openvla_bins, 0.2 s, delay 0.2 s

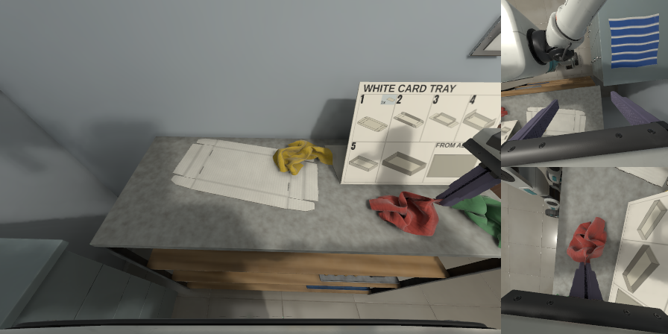R 480 79 419, 0 66 75, 3 -75 66, 3. L -303 -42 56, 0 66 75, -100 0 0, 128. Base. Head 0 49. Camera 1356, 0 -66 -75

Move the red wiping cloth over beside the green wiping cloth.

136 136 138 128 128 128 10 128 128 128 128 128 128 255 128 128 128 128 128
